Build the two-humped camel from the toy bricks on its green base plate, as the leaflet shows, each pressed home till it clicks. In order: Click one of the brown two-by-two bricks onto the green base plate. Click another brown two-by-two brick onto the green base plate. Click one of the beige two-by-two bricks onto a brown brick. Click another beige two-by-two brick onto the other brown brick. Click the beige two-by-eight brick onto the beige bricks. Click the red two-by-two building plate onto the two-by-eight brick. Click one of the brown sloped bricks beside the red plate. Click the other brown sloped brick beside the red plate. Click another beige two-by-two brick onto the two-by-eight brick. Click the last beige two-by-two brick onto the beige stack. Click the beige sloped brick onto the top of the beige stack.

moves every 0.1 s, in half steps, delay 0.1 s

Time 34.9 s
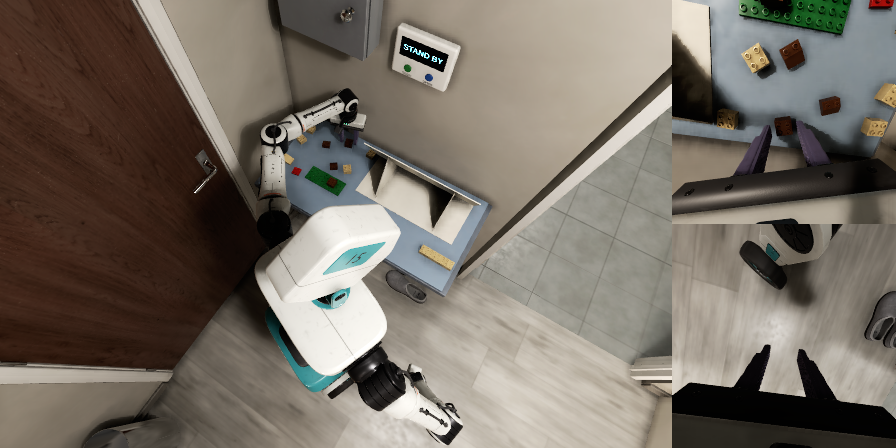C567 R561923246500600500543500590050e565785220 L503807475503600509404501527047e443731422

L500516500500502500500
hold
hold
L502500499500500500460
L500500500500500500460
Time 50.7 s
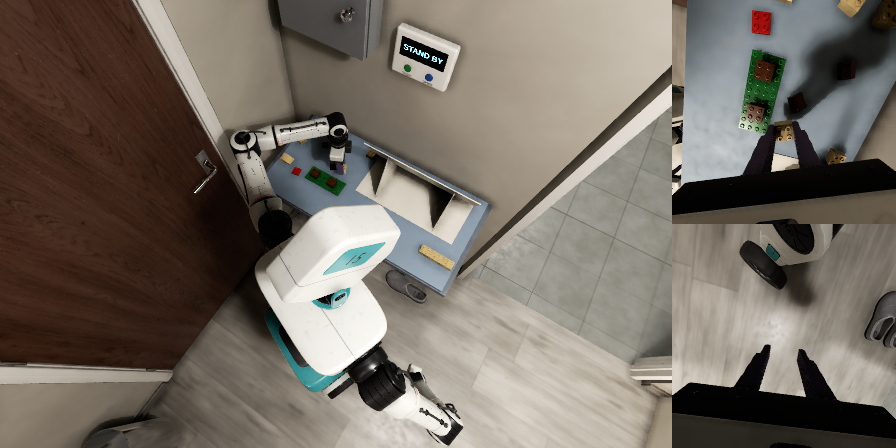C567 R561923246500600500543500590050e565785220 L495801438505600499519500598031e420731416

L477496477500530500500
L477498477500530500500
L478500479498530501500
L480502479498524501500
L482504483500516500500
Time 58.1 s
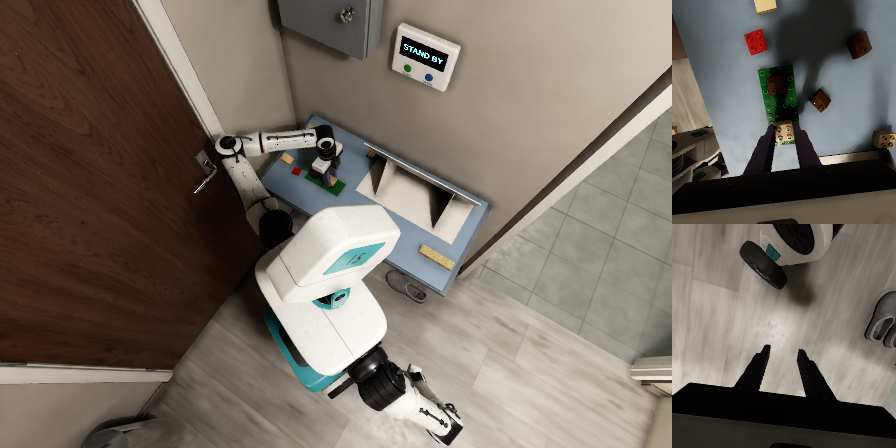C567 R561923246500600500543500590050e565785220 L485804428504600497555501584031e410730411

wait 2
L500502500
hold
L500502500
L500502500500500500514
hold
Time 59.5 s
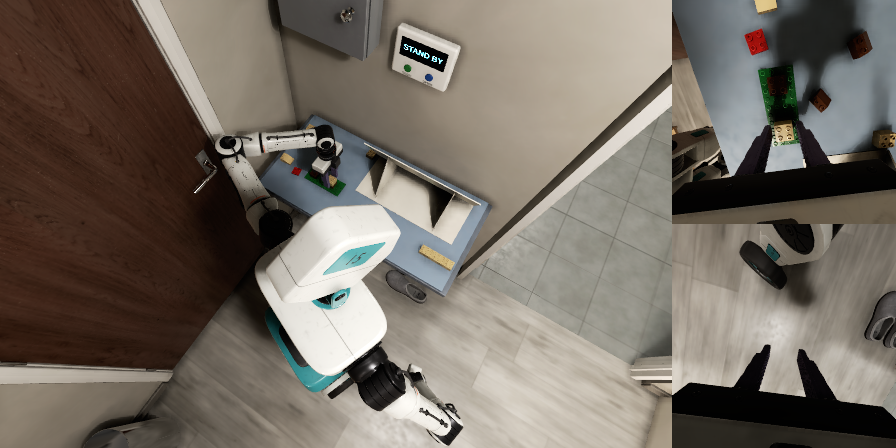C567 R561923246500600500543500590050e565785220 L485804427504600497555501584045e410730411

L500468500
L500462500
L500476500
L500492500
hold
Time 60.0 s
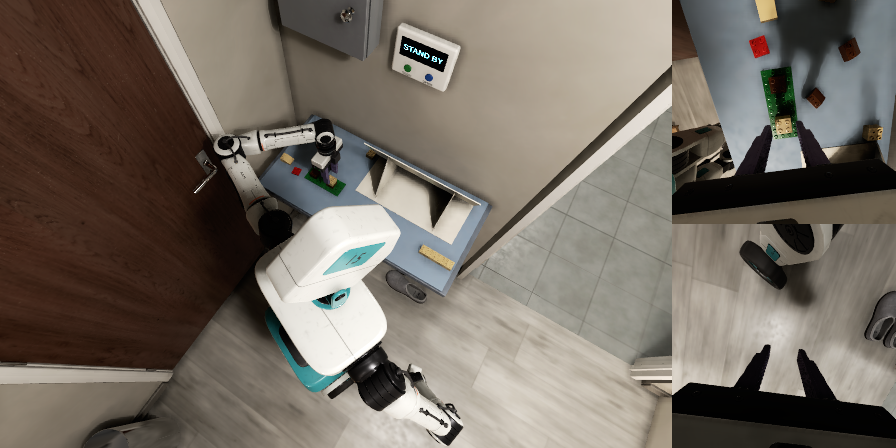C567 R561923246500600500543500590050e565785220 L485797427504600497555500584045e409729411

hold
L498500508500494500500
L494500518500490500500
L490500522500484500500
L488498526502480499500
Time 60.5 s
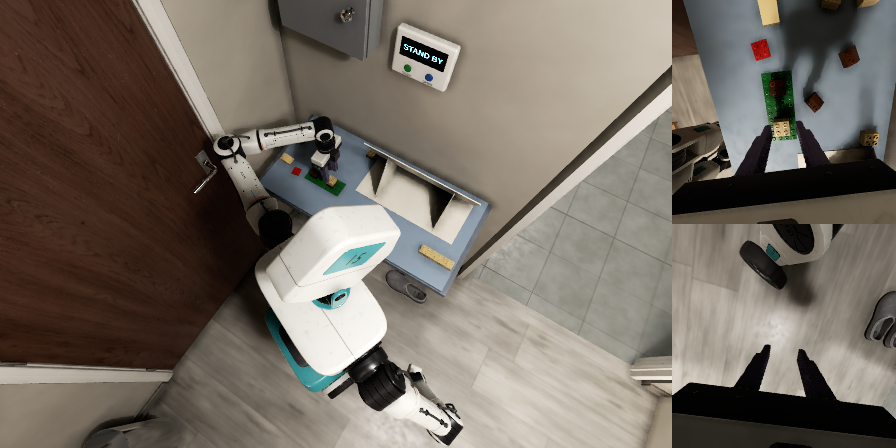C567 R561923246500600500543500590050e565785220 L484797430504600497550501586045e409729411

L488498533502474499500
L486498539499470498500
L486498542499468498500
L484498543502466499500
L484498543502466499500
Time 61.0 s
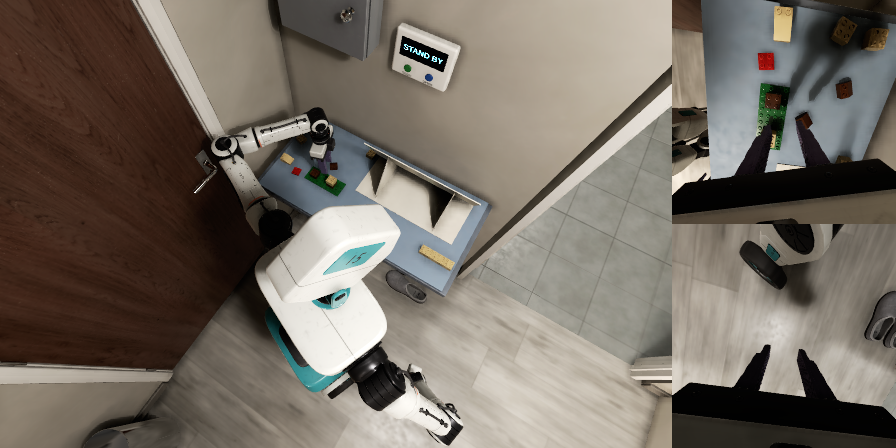C567 R561923246500600500543500590050e565785220 L480796440506600498525500597045e408729410

L484498543502468499504
L484498543502468499500
L484498543502468499500
L484500543501468497500
L484500543501468497500
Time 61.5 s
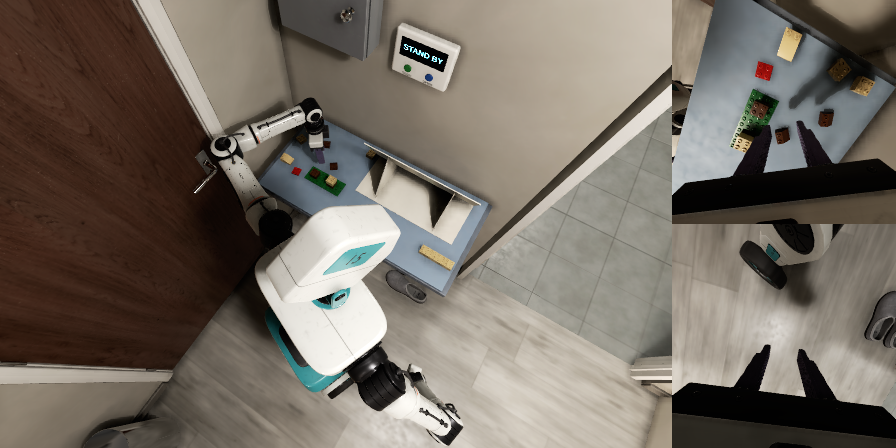C567 R561923246500600500543500590050e565785220 L476795451507600501494499600049e407729410

L483500545502466499500
L486502546502466499500
L487506548502468499500
L487506548502468499500
L488506549502468499503
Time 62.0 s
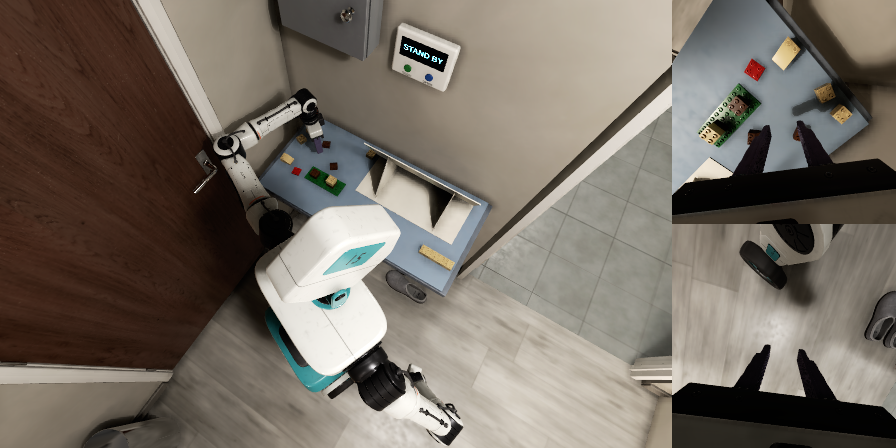C567 R561923246500600500543500590050e565785220 L471796464508600504463499593049e409729411

L486508551502468499500
L485510549500468500500
L484510550502466499496
L485508549502466499500
L485508549502468499500
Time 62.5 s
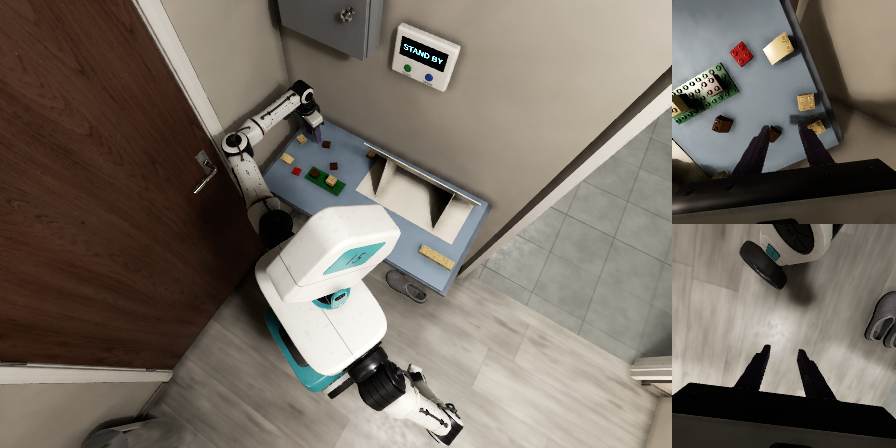C567 R561923246500600500543500590050e565785220 L467799478508599507436500576052e414731414

L486510546502468499506
Re502500499 L487510543502468499500e525498510
L489510540502472499500
L494510536502478499500
L493516530502482499500
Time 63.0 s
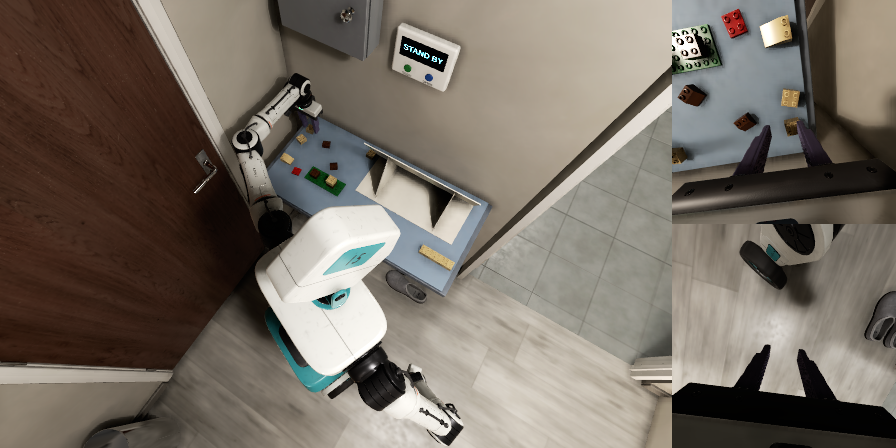C567 R561923246500600500543500590050e566785220 L464801489507599509417500555048e422732417

L494514525502488499500
L497508514
L499502503501498502500
L500500500
hold
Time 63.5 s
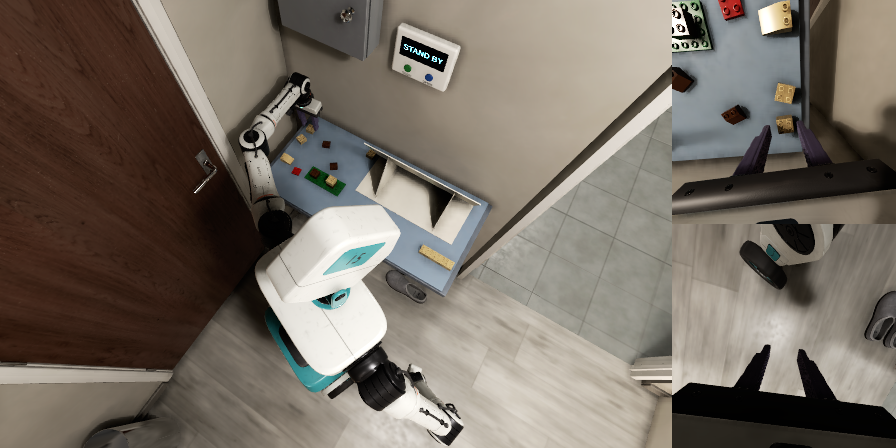C567 R561923246500600500543500590050e566785220 L463804493506599510412500548048e427733419

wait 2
L499506503
L499514503500500500503
L499524503
L498528501
L498524501499498498500
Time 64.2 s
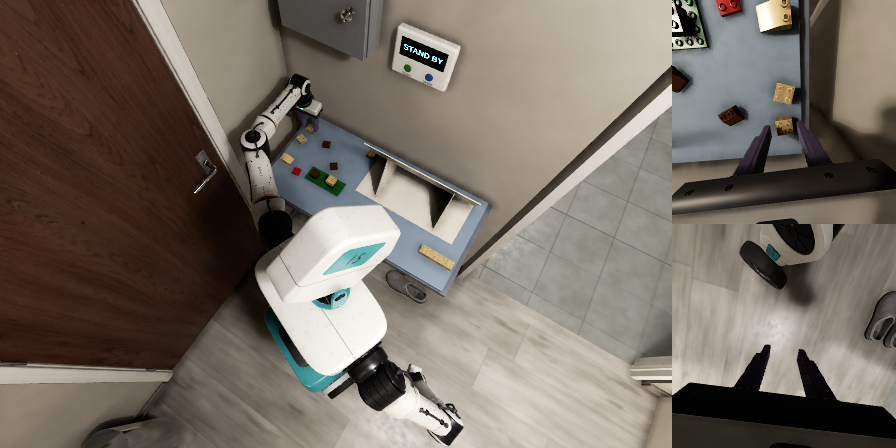C567 R561923246500600500543500590050e566785220 L463807494506599510412500548048e428734419

L500516500499498498496
hold
hold
L500500500
L500500500500500500460
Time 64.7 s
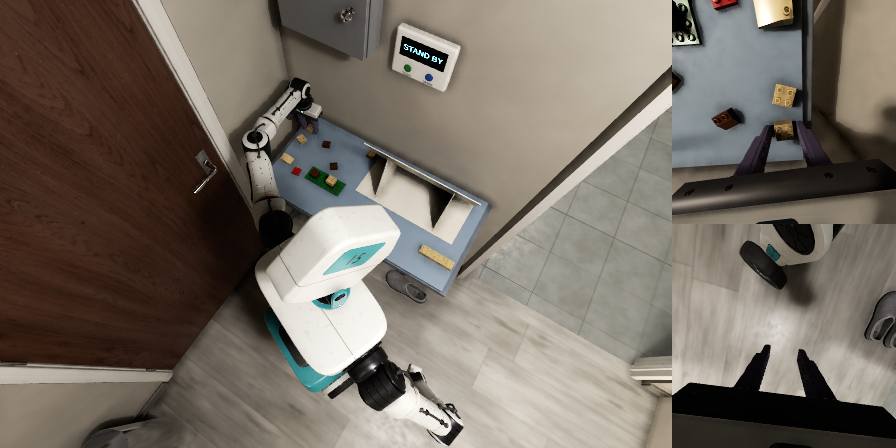C567 R561923246500600500543500590050e566785220 L463810494506599510412501548047e428735419

L500500500500500500460
L500500500500500500469
hold
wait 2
L501488497500502500500
L500476496500506500500
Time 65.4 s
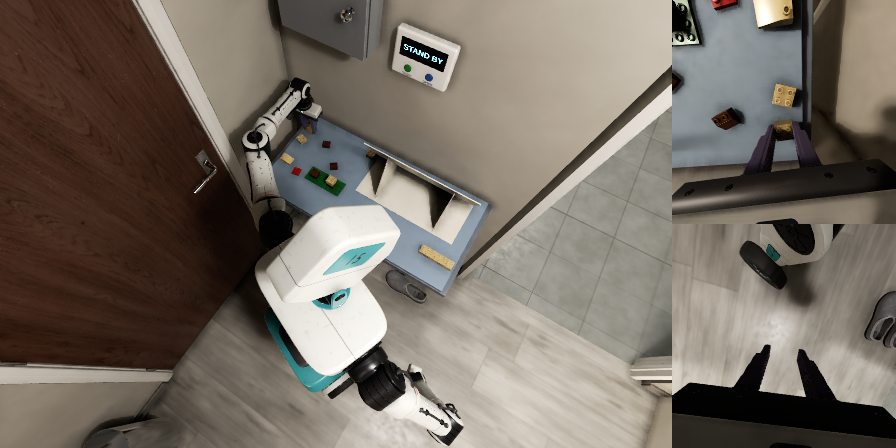C567 R561923246500600500543500590050e566785220 L463810494506599510412501548031e428735419

L499470491500508500500
L502468487500512500500
L503470482500518500500
L502476476500526500500
L502484468500530500500
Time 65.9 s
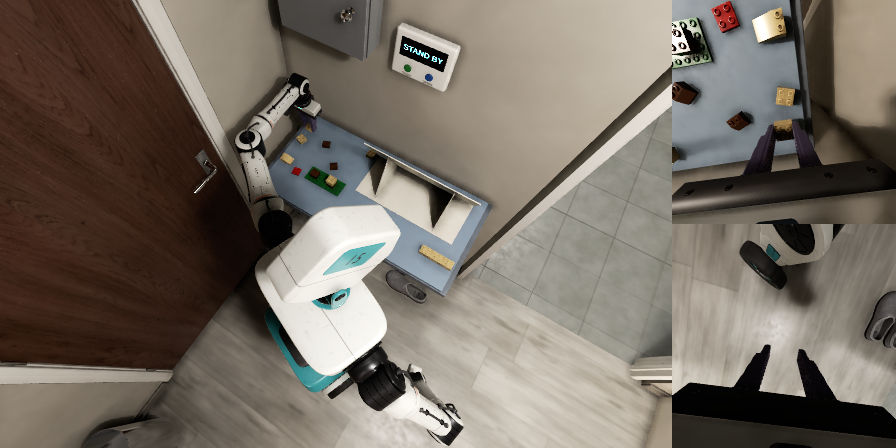C567 R561923246500600500543500590050e566785220 L463802490507599509419500559031e424732418

L503490466500532500500
L504496465498534501500
L503498463497534499500
L503498463499532498500
L502498461500532500500
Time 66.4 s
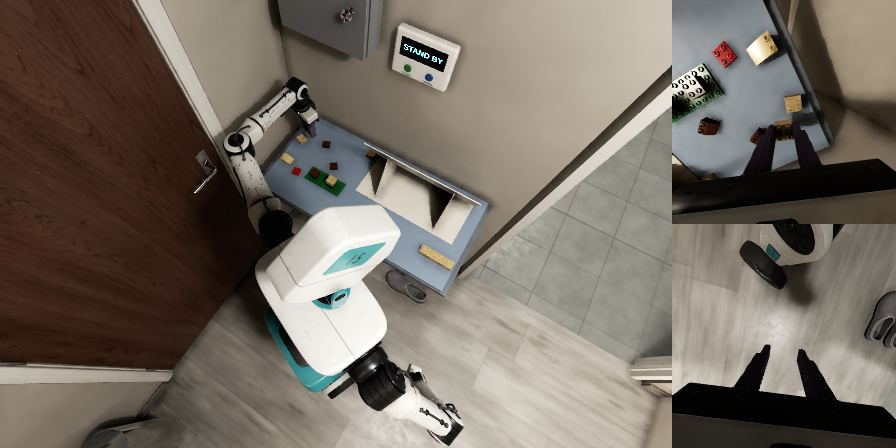C567 R561923246500600500543500590050e566785220 L464800481510599507441500581031e416731415

L503498463500534500500
L503496463498534501500
L503496463497534499500
L505498462499532498500
L503498463500532500500
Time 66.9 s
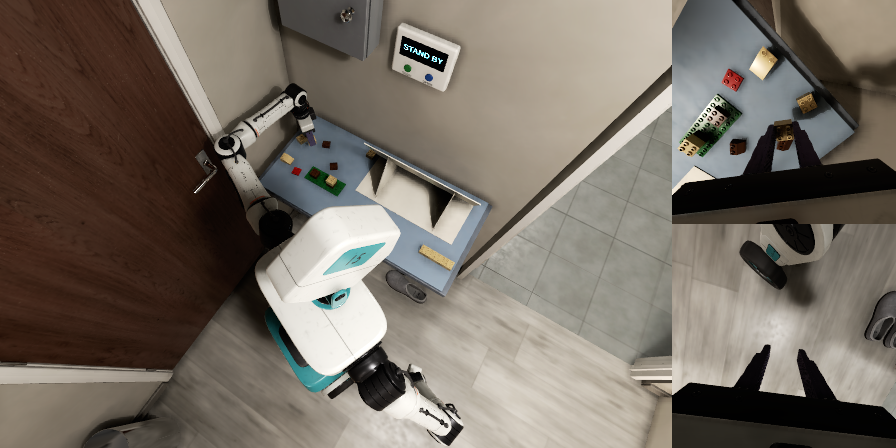C567 R561923246500600500543500590050e566785220 L465799471512599503470500595031e409730411

L503496463500534500500
L504496465498534501500
L503496466498532501500
L501496464500532500500e487502489
L501496464499532498500
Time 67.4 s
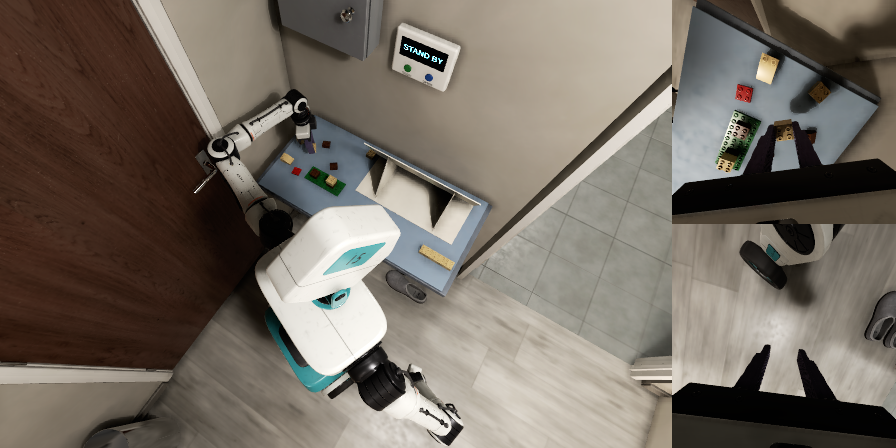C567 R561923246500600500543500590050e566785220 L466798461511599500501500600031e405728408

L502496461499534498500
L504496460498534501500
L505498457498532501500
L506502452500532500500
L506504452500534500500e485502491
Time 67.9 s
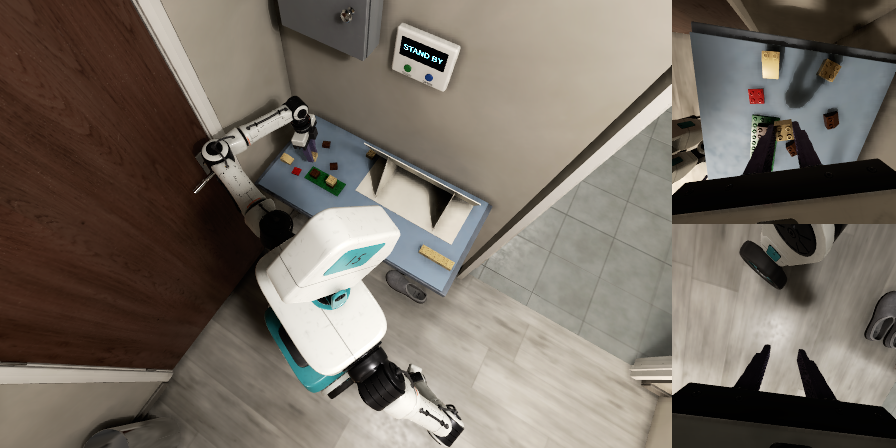C567 R561923246500600500543500590050e566785219 L467797450511599496532500595031e401728406

L504508453498532501500
L505510462497526499500
L505514469499520498500
L502516480500510500500
L500516488
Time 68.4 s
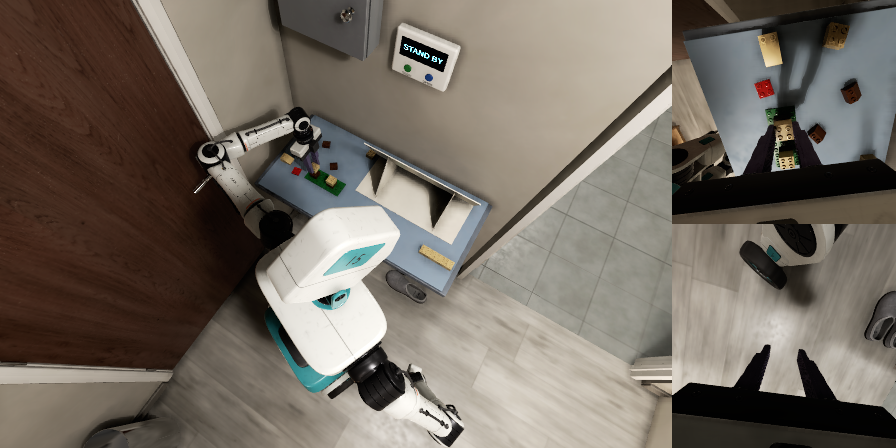C567 R561923246500600500543500590050e566785219 L468800439510599493554500584031e398728403

L501510495
hold
L501500502
hold
hold
L500500500
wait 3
L500502500
hold
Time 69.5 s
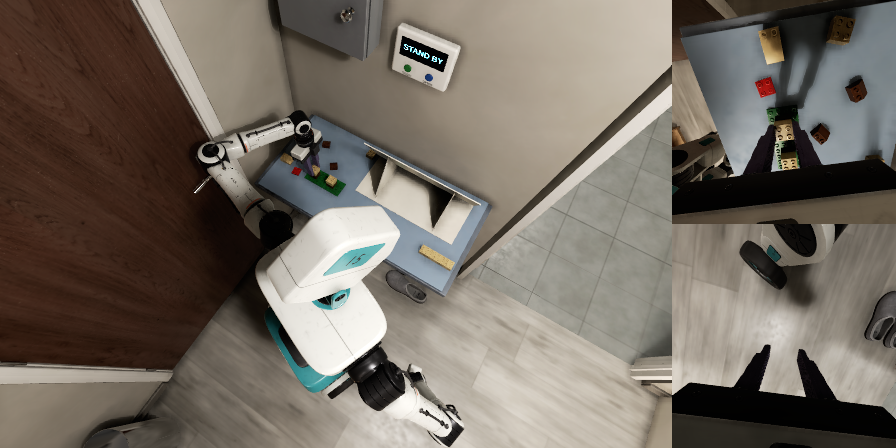C567 R561923246500600500543500590050e566785219 L468802438510599493554501584031e398728403

L500502500
L502504499
L502506499
L500506500
L500506500
